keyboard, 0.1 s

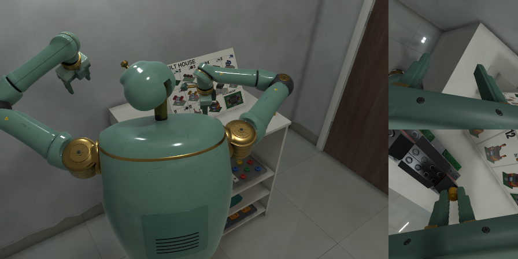R 60 785 1142, 4 98 20, -7 -20 98, 15. L -421 608 1058, -9 90 42, 60 -29 75, 73. Base. Camera 926, 1 61 79, 100 -2 0

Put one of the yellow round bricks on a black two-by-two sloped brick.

R> f2 x15
